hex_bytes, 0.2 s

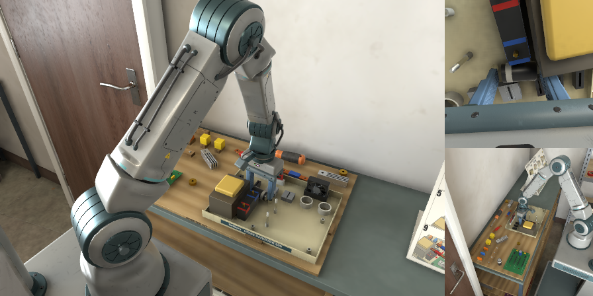R 94 661 725, 0 100 0, -78 0 62, 58. Base. Camera 702, -1 57 82, 100 2 0

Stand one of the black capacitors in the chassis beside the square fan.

8017FF7F8800800800EF1800800800
